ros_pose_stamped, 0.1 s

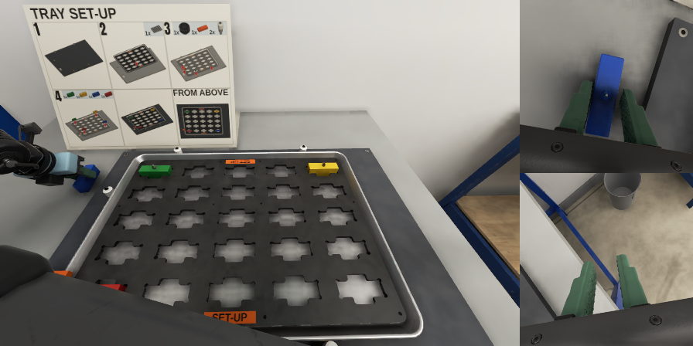R 436 -488 140, 48 -12 -87, -22 -98 1, 24. L 446 596 19, 46 19 -87, 37 -93 -1, 32. Base. Camera 192 17 432, 66 15 -73, 22 -98 0
right_pose: {position: {x: 0.4364, y: -0.4883, z: 0.1397}, orientation: {x: 0.961, y: -0.105, z: 0.253, w: 0.034}}
right_gripper: {position: 0.0245}
left_pose: {position: {x: 0.4456, y: 0.5956, z: 0.0186}, orientation: {x: -0.950, y: -0.180, z: -0.250, w: 0.054}}
left_gripper: {position: 0.0319}
base: {forward: 0.0000, left: 0.0000, turn_left: 0.000}

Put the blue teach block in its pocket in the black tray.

left_pose: {position: {x: 0.4455, y: 0.5955, z: 0.0187}, orientation: {x: -0.950, y: -0.180, z: -0.250, w: 0.054}}
left_gripper: {position: 0.0249}
base: {forward: 0.0000, left: 0.0002, turn_left: 0.000}
